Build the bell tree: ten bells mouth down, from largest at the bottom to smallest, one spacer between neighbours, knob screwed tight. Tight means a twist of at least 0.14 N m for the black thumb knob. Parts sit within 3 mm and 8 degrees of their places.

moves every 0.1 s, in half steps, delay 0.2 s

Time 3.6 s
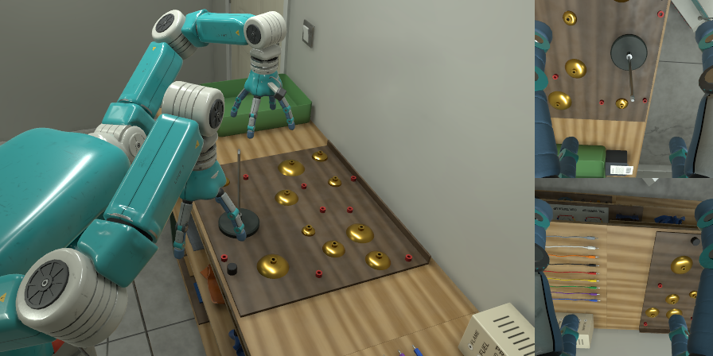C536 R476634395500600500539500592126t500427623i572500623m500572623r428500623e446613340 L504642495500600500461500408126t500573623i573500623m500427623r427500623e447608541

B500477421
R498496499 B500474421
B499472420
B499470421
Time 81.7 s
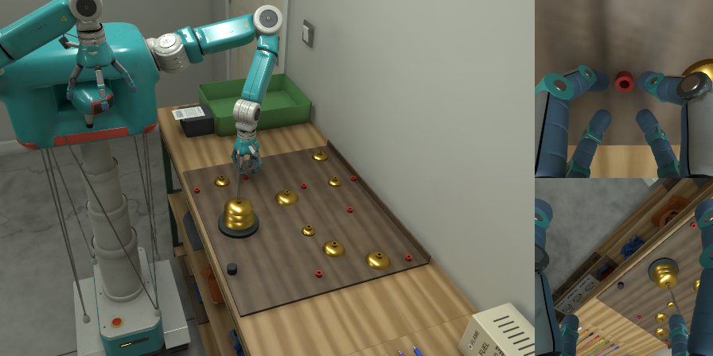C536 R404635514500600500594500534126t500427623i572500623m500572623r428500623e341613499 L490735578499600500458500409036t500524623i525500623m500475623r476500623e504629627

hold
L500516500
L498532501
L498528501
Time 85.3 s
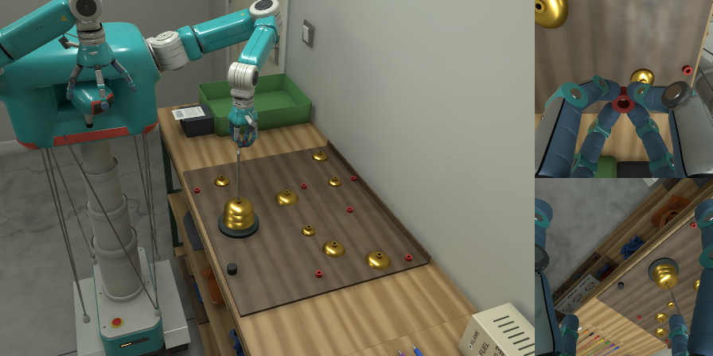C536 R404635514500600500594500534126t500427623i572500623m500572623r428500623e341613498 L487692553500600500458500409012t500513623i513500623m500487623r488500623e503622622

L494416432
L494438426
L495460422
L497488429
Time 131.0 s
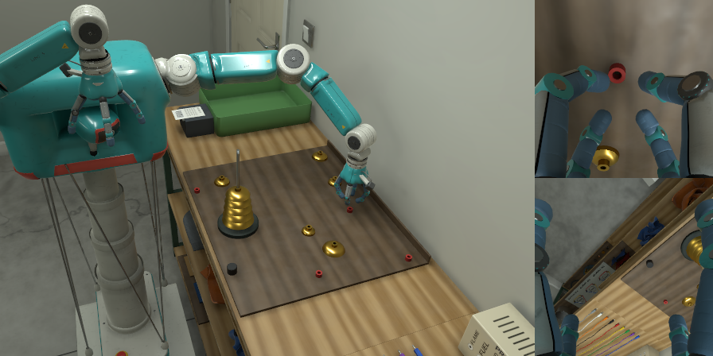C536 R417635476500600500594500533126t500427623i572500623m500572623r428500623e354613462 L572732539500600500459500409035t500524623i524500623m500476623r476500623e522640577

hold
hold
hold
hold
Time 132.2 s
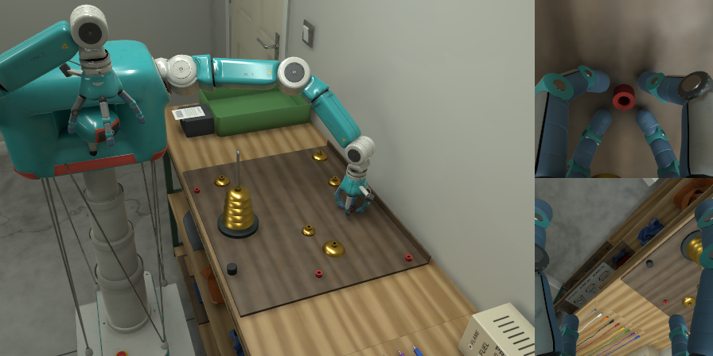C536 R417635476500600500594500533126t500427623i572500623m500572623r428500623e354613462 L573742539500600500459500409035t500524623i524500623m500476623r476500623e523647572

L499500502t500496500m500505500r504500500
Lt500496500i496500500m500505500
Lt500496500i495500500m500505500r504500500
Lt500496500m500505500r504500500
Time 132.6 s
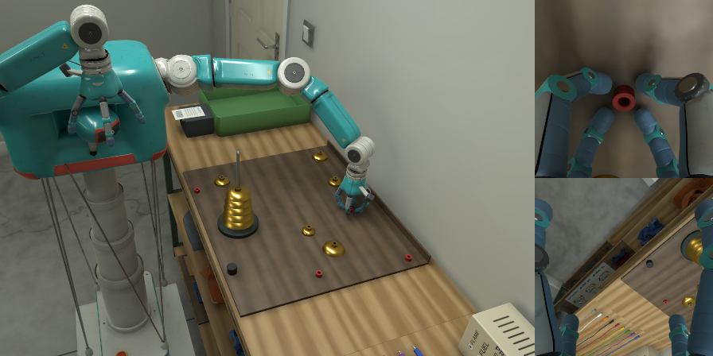C536 R417635476500600500594500533126t500427623i572500623m500572623r428500623e354613462 L573742539500600500459500409029t500521623i521500623m500479623r479500623e523648572

L499498502t500496500i495500500m500505500r504500500
Lt500496500i495500500m500505500r504500500
L501498502t500496500i495500500m500505500r504500500
Lt500496500i495500500m500505500r504500500
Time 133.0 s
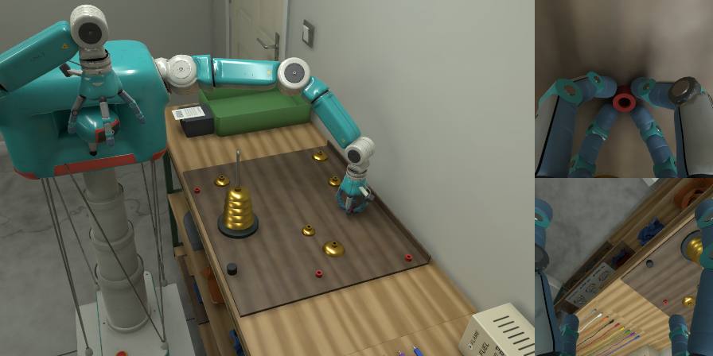C536 R417635476500600500594500533126t500427623i572500623m500572623r428500623e354613462 L573743539500600500459500409019t500517623i516500623m500484623r483500623e523648572

Lt500499500i495500500m500502500r505500500
L498496499i498500499m500503499r501500500
L498492499t500496498i493500496m500508496r506500497
L498478499t500492496i489500493m500513493r510500494
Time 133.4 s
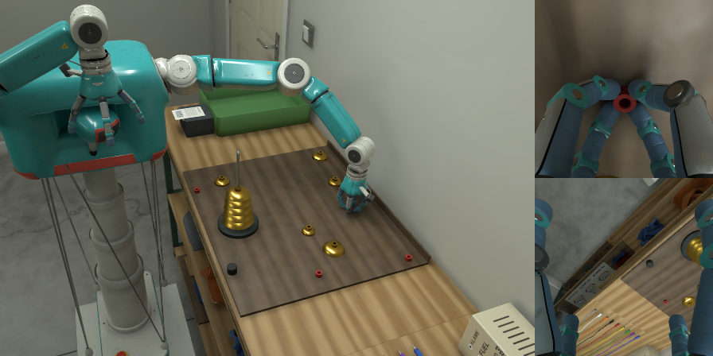C536 R417635476500600500594500533126t500427623i572500623m500572623r428500623e354613462 L573743539500600500459500409015t500515623i513500624m500487624r486500624e523648572

L496462501t500490495i486500493m500515492r513500493
L486442498i487500493
L471430494
L451424490
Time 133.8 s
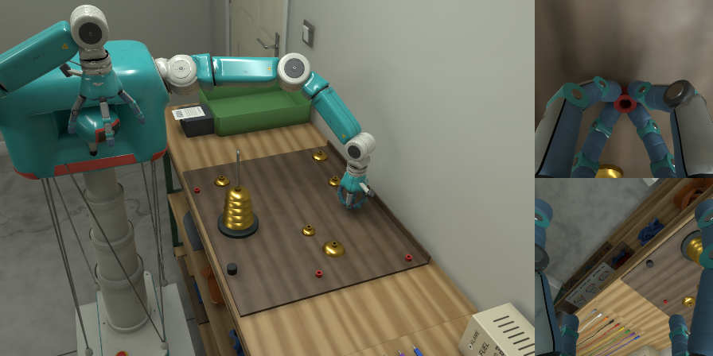C536 R417635476500600500594500533126t500427623i572500623m500572623r428500623e354613462 L572737539500600500459500409012t500514623i512500623m500488623r487500623e523645574

L433422487m500513493
L425422487
L424426489
L424428489
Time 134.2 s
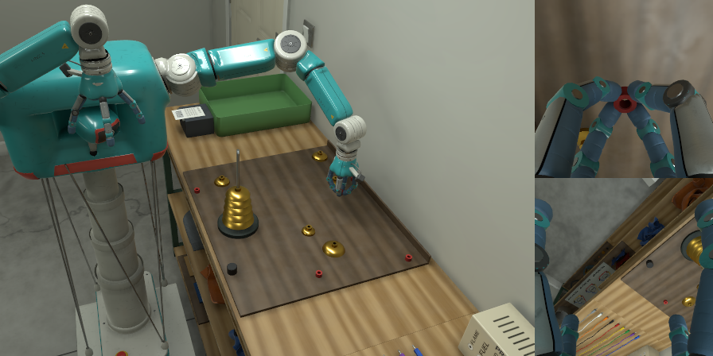C536 R417635476500600500594500533126t500427623i572500623m500572623r428500623e354613462 L561721536500600500459500409012t500513623i512500623m500488623r487500623e520633583

L425428487
L425428485
L425426485
L426422483
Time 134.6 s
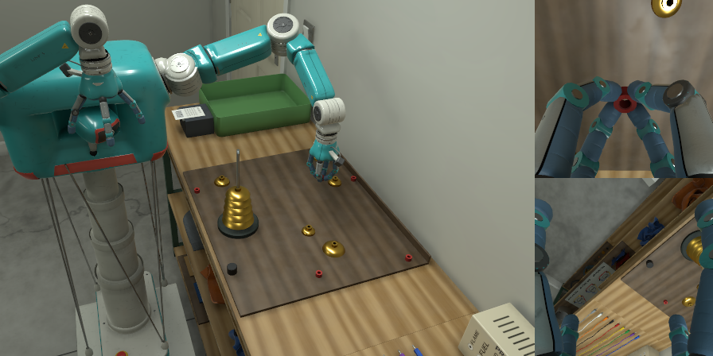C536 R417635476500600500594500533126t500427623i572500623m500572623r428500623e354613462 L544706534501600500459500409012t500513623i512500623m500488623r487500623e515624593

L424420483
L423422486
L424424489
L423428486
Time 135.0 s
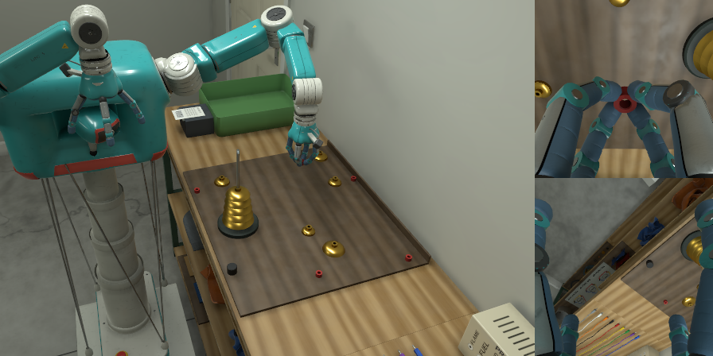C536 R417635476500600500594500533126t500427623i572500623m500572623r428500623e354613462 L528690530501600500459500409012t500513623i512500623m500488623r487500623e512620598

L419432485
L416438482
L414446480
L414462480
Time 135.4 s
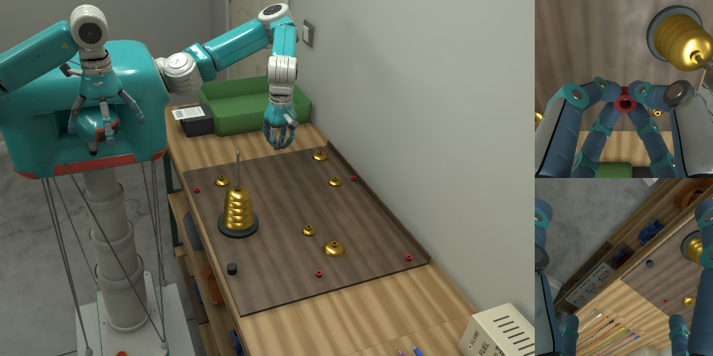C536 R417635476500600500594500533126t500427623i572500623m500572623r428500623e354613462 L511675527501600500459500409012t500513623i512500623m500488623r487500623e510619600

L416476480
L426494483
L439510487
L462518493
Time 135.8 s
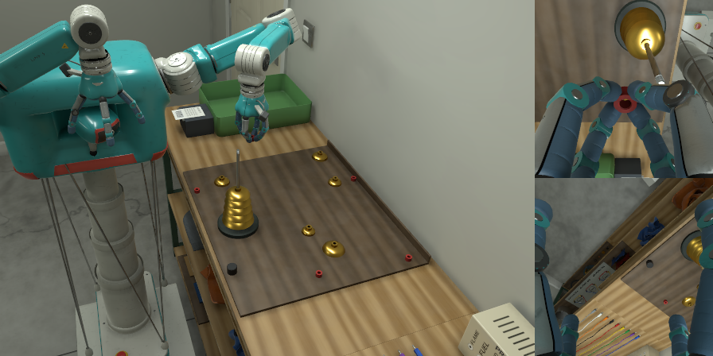C536 R417635476500600500594500533126t500427623i572500623m500572623r428500623e354613462 L493669522500600500459500409012t500513623i512500623m500488623r487500623e514620592

L482518499
L493510502
hold
hold
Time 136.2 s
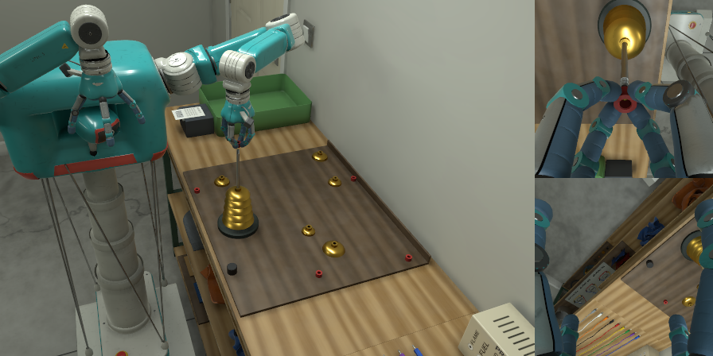C536 R417635476500600500594500533126t500427623i572500623m500572623r428500623e354613462 L485673521500600500459500409012t500513623i512500623m500488623r487500623e516621586

L500498500
L500502500
L501506498i488501494r512501493
L502508499
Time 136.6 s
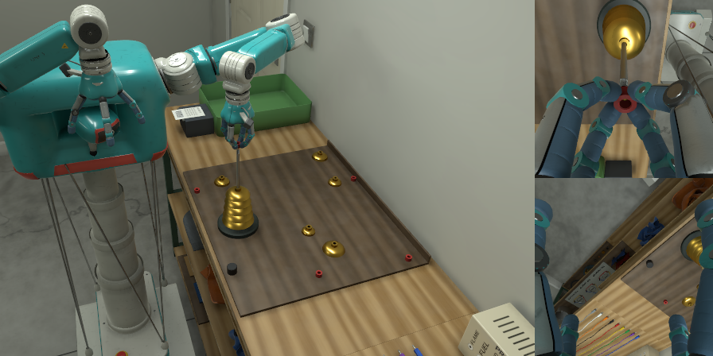C536 R417635476500600500594500533126t500427623i572500623m500572623r428500623e354613462 L485673521500600500459500409012t500513623i512500623m500488623r487500623e516621586

L502508501
L499508502
L499508502
L500506500i488501493r512501494
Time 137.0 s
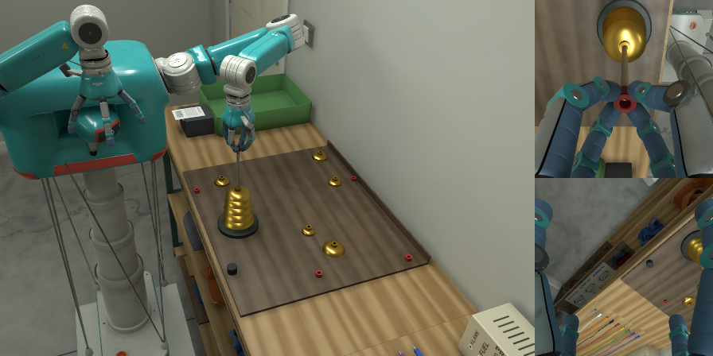C536 R417635476500600500594500533126t500427623i572500623m500572623r428500623e354613462 L486675520500600500459500409012t500513623i512500623m500488623r487500622e516621586

Li488501493r512501494
Li488501493r512501494
Lt500492496i490501495m500511494r510501495
Li490501495r510501495
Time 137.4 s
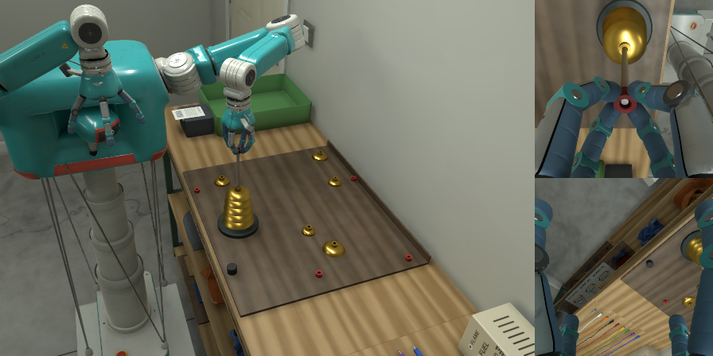C536 R417635476500600500594500533126t500427623i572500623m500572623r428500623e354613462 L486677520500600500459500409012t500513623i512500623m500488623r487500622e516622586

Li490501495r510501495
L499500502499500504500i490501495r510501495
L501508502494500515500i490501495r510501495
L503516503490500526500i490502495r510502495
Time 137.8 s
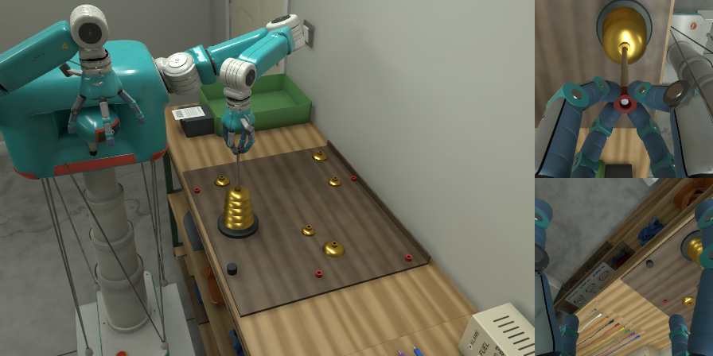C536 R417635476500600500594500533126t500427623i572500623m500572623r428500623e354613462 L486677520500600500459500409012t500513623i512500623m500488623r487500622e516622586

L503522503489500532500i490502495r510502495
L504526501486500534500i490502495r510502495
L504530501486500534500i490502495r510502495
L503538503487500532500i490502495r511502494
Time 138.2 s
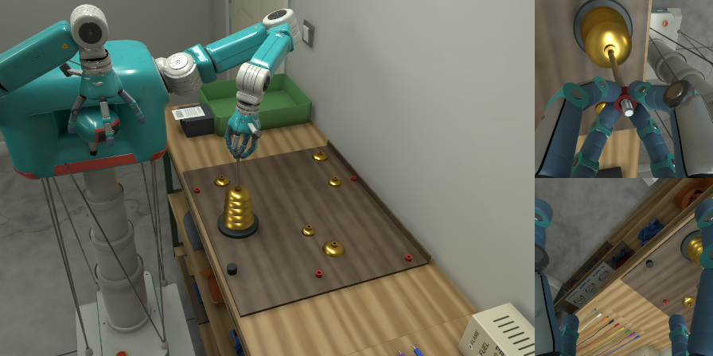C536 R417635476500600500594500533126t500427623i572500623m500572623r428500623e354613462 L486681520480598493460485410012t500514623i512500623m500488623r487500622e514620593

L503546503489500532500t500491495i489502495m500512494r513502493
L504550501489500530500t500490495i489502495r513502493
L502552501493500517500i490502496m500511495r513502493
L499552502i491502496r514502493
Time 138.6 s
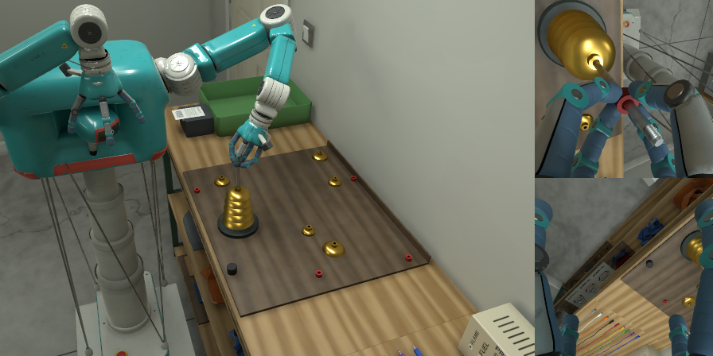C536 R417635476500600500594500533126t500427623i572500623m500572623r428500623e354613462 L487690520457589484466468412012t500514623i511500622m500489622r486500623e511620598

L498552499i491502496r514502492
L498552499i491502496r515502492
L498548499t500489494i491502496m499510495r515502492
L496540499i491502496m499510495r514502492
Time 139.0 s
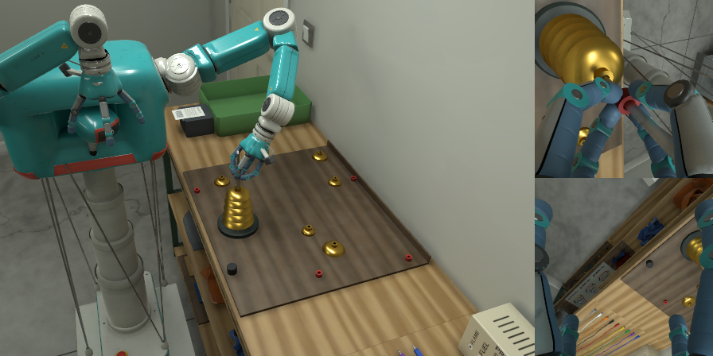C536 R417635476500600500594500533126t500427623i572500623m500572623r428500623e354613462 L487700520454587482467465412012t500514623i511500622m500489622r485500623e513622596

L498526499i491503496m499510496r515502492
L498516499i492503496m499510496r515502492
Li492503496m499510496r515502492
Li492503496m499509496r515503492
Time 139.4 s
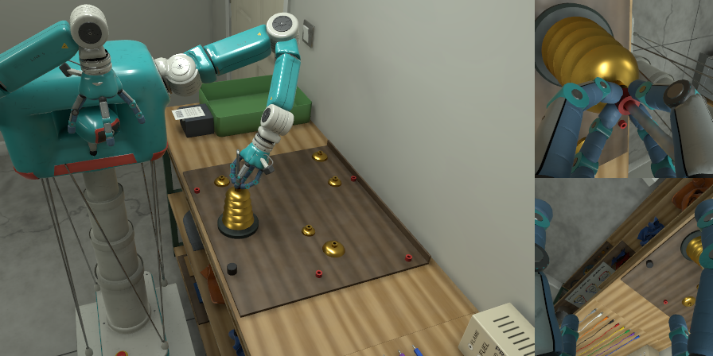C536 R417635476500600500594500533126t500427623i572500623m500572623r428500623e354613462 L487707520454587482467465412012t500514623i511500622m500489622r485500623e515624593

Li492503497m498509497r515503492
Li492503497m498508497r515503492
Lt500492496i494502498m499506498r511502495
L498502499t500498499i498501499m500502500r503501499
L498500499t500501500i501500500m500499500r499500500
Lt500502500i502500500m500498500r498500500
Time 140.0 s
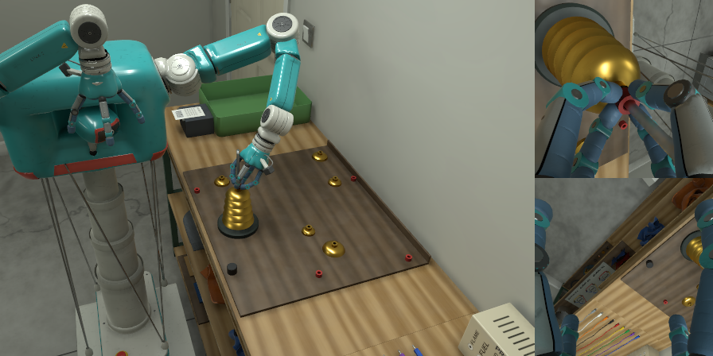C536 R417635476500600500594500533126t500427623i572500623m500572623r428500623e354613462 L487707520454587482467465412012t500515623i511500622m500489622r485500623e515624593

Lt500503500i503500500m500497500r497500500
Lt500504500i505500500m500495500r496500500
L499494502t500507500i510500501m500489501r493500500
L511488505i509500501
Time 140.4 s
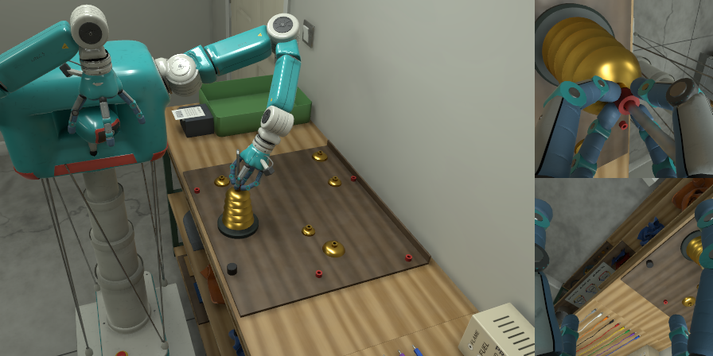C536 R417635476500600500594500533126t500427623i572500623m500572623r428500623e354613462 L487707520454587482467465412017t500517623i513500622m500487622r483500624e515624592

L524482509i507500501
L541474516501500498500
L560472517502500494500
L578484503503500488500i501500500
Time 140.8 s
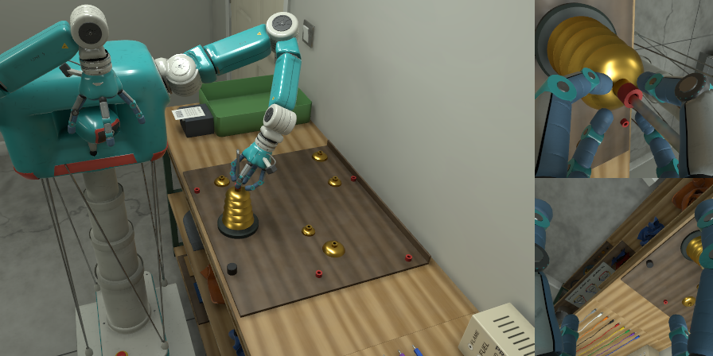C536 R417635476500600500594500533126t500427623i572500623m500572623r428500623e354613462 L489706521454587482467465412033t500524623i522500623m500477623r476500624e515623594

L591500486506500485500
L591518472507500481500
L588530462508500479500
L583530457508500477500
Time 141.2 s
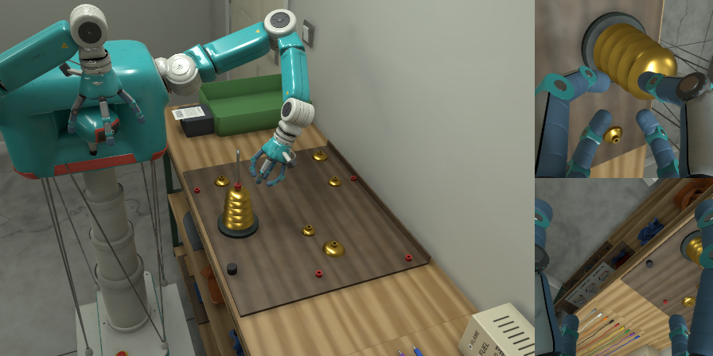C536 R417635476500600500594500533126t500427623i572500623m500572623r428500623e354613462 L505703522460590485465470411035t500524623i524500623m500476623r476500624e514623594

L580528454508500477500
L580530454509500476500e518532437
L582534455509500476500e513528433
L582534455507500477500e511536432
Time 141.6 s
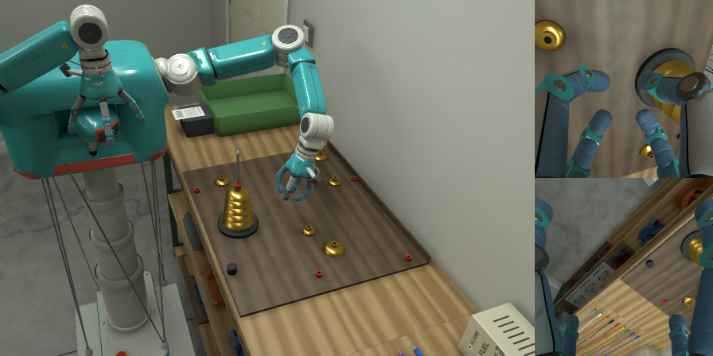C536 R417635476500600500594500533126t500427623i572500623m500572623r428500623e354613461 L524710513474596491461481410035t500524623i524500623m500476623r476500624e520631582

L581536456506500479500e508540429
L575542461505500481500e503540430
L564544466505500483500e499540439
L549546474504500487500
